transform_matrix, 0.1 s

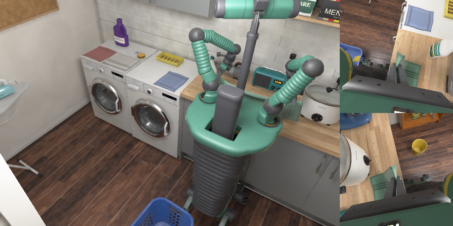R 312 -288 1149, 0 -34 -94, -100 0 0, 6. L 313 250 1149, 0 34 -94, 100 0 0, 6. Base. Camera -1240 -322 2205, 64 40 -66, 54 -84 1
right matrix: -0.001 -1.000 0.000 0.312 -0.939 0.000 -0.344 -0.288 0.344 0.000 -0.939 1.149; gripper: 0.006
left matrix: -0.002 1.000 -0.003 0.313 0.940 0.002 0.341 0.250 0.341 -0.002 -0.940 1.149; gripper: 0.006
base: 0.000 0.000 0.000

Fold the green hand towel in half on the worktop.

right matrix: -0.001 -1.000 0.000 0.312 -0.939 0.001 -0.345 -0.288 0.345 0.000 -0.939 1.149; gripper: 0.005
left matrix: -0.002 1.000 -0.003 0.312 0.940 0.003 0.342 0.250 0.342 -0.002 -0.940 1.149
